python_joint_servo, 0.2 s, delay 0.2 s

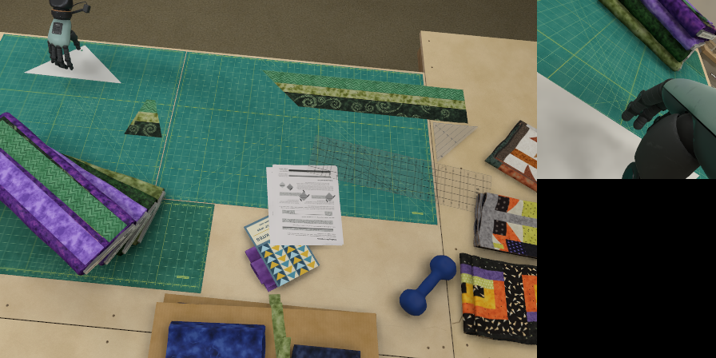R joints 91 17 68 -81 -52 -8, 185 -398 48, 1 0 -100, 100 -7 1, 81, tips 15 -1 125, 25 95 125, 5 95 126, -15 95 122, -38 93 108. Torso joints 515. Base. Camera 1267 359 1296, -47 0 -88, -9 100 4
arm.servo_j([1.592, 0.304, 1.184, -1.414, -0.904, -0.135])
arm.gripper.move(0.081)
arm.move_thumb(0.015, -0.001, 0.125)
arm.move_index(0.025, 0.095, 0.125)
arm.move_middle(0.005, 0.095, 0.126)
arm.move_ring(-0.015, 0.095, 0.122)
arm.move_little(-0.038, 0.093, 0.108)
torso.move(0.515)
base.move(0.000, 0.000, 0.000)

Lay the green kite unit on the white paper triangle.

arm.servo_j([1.557, 0.264, 1.262, -1.435, -0.908, -0.073])
arm.gripper.move(0.064)
arm.move_thumb(0.015, 0.008, 0.125)
arm.move_index(0.024, 0.084, 0.125)
arm.move_middle(0.005, 0.085, 0.126)
arm.move_ring(-0.014, 0.084, 0.122)
arm.move_little(-0.035, 0.082, 0.109)
